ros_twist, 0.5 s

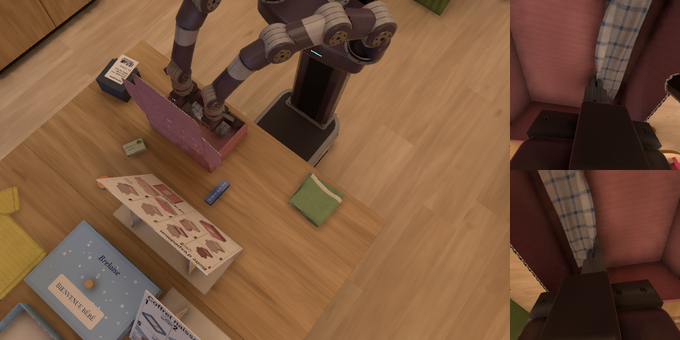R 489 -235 31, -1 0 -100, 100 0 -1, 2. L 491 -89 29, -1 0 -100, -100 0 1, 2. Base. Camera 965 410 1355, -31 -20 -93, -63 78 4

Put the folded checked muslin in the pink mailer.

right_twist: {linear: {x: 0.010, y: -0.001, z: -0.015}, angular: {x: 0.00, y: 0.00, z: 0.00}}
right_gripper: {position: 0.001}
left_twist: {linear: {x: 0.012, y: -0.001, z: -0.015}, angular: {x: 0.00, y: 0.00, z: 0.00}}
left_gripper: {position: 0.001}
cmd_vel: {linear: {x: 0.000, y: 0.000}, angular: {z: 0.000}}
